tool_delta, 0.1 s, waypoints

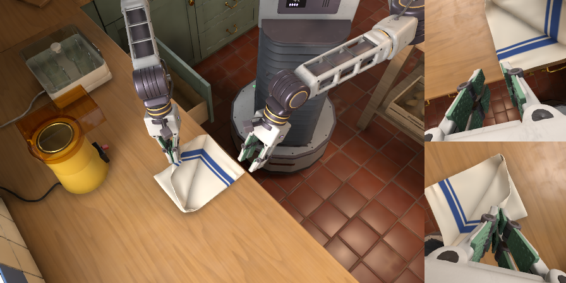R -160 816 468, 11 94 -32, -99 10 -2, 2. L 61 818 443, -35 89 -29, -64 0 77, 32. Camera 907, -5 85 52, 100 6 0

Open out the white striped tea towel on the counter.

R500502499500500501498 L510520510500503500500
